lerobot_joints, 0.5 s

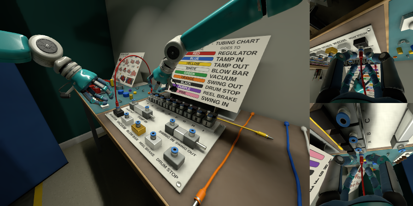R joints 96 20 -107 57 94 -29 -12, 667 -4 100, 53 33 -78, 11 89 45, 32, tips 0 -23 124, 22 0 123, 0 23 123, -23 0 123. L joints 63 57 -65 85 108 -50 -89, 552 189 92, 19 -61 -77, 52 73 -45, 32, tips 0 23 123, 22 0 123, 0 -23 123, -23 0 123. Torso joints 485. Base. Head 0 25. Camera 169 0 250, 91 0 -43, 0 -100 0
{"right_j1.pos": 95.8, "right_j2.pos": 19.9, "right_j3.pos": -107.4, "right_j4.pos": 56.9, "right_j5.pos": 93.8, "right_j6.pos": -29.4, "right_j7.pos": -12.1, "right_grip.pos": 26, "right_thumb_x.pos": 0.0, "right_thumb_y.pos": -23.0, "right_thumb_z.pos": 123.7, "right_index_x.pos": 22.1, "right_index_y.pos": 0.0, "right_index_z.pos": 123.3, "right_middle_x.pos": 0.0, "right_middle_y.pos": 22.6, "right_middle_z.pos": 123.1, "right_ring_x.pos": -22.6, "right_ring_y.pos": 0.0, "right_ring_z.pos": 123.0, "left_j1.pos": 62.6, "left_j2.pos": 56.9, "left_j3.pos": -65.5, "left_j4.pos": 85.5, "left_j5.pos": 108.0, "left_j6.pos": -50.2, "left_j7.pos": -88.9, "left_grip.pos": 25, "left_thumb_x.pos": 0.0, "left_thumb_y.pos": 22.5, "left_thumb_z.pos": 123.0, "left_index_x.pos": 22.2, "left_index_y.pos": 0.0, "left_index_z.pos": 123.2, "left_middle_x.pos": 0.0, "left_middle_y.pos": -23.0, "left_middle_z.pos": 123.1, "left_ring_x.pos": -22.6, "left_ring_y.pos": 0.0, "left_ring_z.pos": 123.0, "t1.pos": 485.4, "forward.pos": 0.0, "left.pos": 0.0, "turn_left.pos": 0.0, "pan.pos": -0.1, "tilt.pos": 25.1}

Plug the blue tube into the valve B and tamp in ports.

{"right_j1.pos": 108.4, "right_j2.pos": 29.2, "right_j3.pos": -110.6, "right_j4.pos": 78.0, "right_j5.pos": 96.8, "right_j6.pos": -41.2, "right_j7.pos": 11.7, "right_grip.pos": 25, "right_thumb_x.pos": 0.0, "right_thumb_y.pos": -23.0, "right_thumb_z.pos": 123.4, "right_index_x.pos": 22.3, "right_index_y.pos": 0.0, "right_index_z.pos": 123.4, "right_middle_x.pos": 0.0, "right_middle_y.pos": 23.2, "right_middle_z.pos": 122.8, "right_ring_x.pos": -22.9, "right_ring_y.pos": 0.0, "right_ring_z.pos": 122.9, "left_j1.pos": 69.9, "left_j2.pos": 64.0, "left_j3.pos": -62.2, "left_j4.pos": 90.6, "left_j5.pos": 112.9, "left_j6.pos": -62.2, "left_j7.pos": -89.2, "left_grip.pos": 25, "left_thumb_x.pos": 0.0, "left_thumb_y.pos": 22.6, "left_thumb_z.pos": 123.0, "left_index_x.pos": 22.5, "left_index_y.pos": 0.0, "left_index_z.pos": 123.4, "left_middle_x.pos": 0.0, "left_middle_y.pos": -22.6, "left_middle_z.pos": 123.0, "left_ring_x.pos": -23.0, "left_ring_y.pos": 0.0, "left_ring_z.pos": 123.1, "t1.pos": 485.0, "forward.pos": 0.3, "left.pos": 0.0, "turn_left.pos": 0.0, "pan.pos": -0.1, "tilt.pos": 25.1}
